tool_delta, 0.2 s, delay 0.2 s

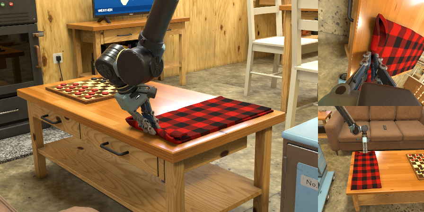R -40 421 1253, 37 87 33, 65 -50 57, 9. Camera 903, -1 27 96, 100 3 0

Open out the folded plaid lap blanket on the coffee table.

R499497502501500500498
